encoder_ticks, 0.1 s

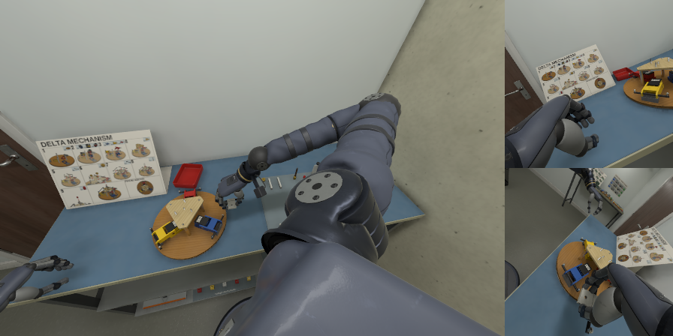R joints 51 95 -81 133 73 -29 -3, 348 -299 132, -1 0 -100, 72 69 0, 25, tips 15 26 124, 24 66 126, 6 67 125, -10 43 56, -22 42 51. L joints 35 31 -31 73 90 -56 -39, 612 143 101, 0 -47 -88, -68 65 -34, 20, tips 15 -30 124, 21 -64 126, 4 -64 125, -12 -65 122, -27 -67 110. Torso joints 801. Base. Head -55 46. Camera 96 -67 663, 40 -57 -72, -82 -57 0
2624,3132,1126,3561,2880,1716,2013,25,15,26,124,24,66,126,6,67,125,-10,43,56,-22,42,51,2451,2396,1700,2882,3070,1411,1608,20,15,-30,124,21,-64,126,4,-64,125,-12,-65,122,-27,-67,110,801,0,0,2048,1417,2568

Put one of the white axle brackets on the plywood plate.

2656,3030,1174,3512,2870,1632,2066,10,17,43,120,23,55,123,5,58,122,-10,43,56,-21,42,51,2451,2396,1700,2883,3070,1411,1607,19,15,-30,124,21,-64,126,4,-64,125,-12,-65,122,-27,-68,110,801,0,0,2048,1417,2568
